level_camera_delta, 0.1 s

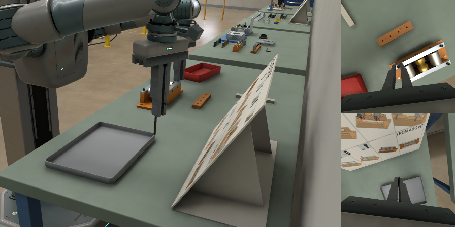R -12 311 751, 0 100 0, -71 0 -71, 4. L 52 396 1298, 0 100 0, -65 0 -76, 16. Base. Camera 467, 2 39 92, 100 -5 0

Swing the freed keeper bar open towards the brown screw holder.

R500500500500500500496 L500500500500498500500
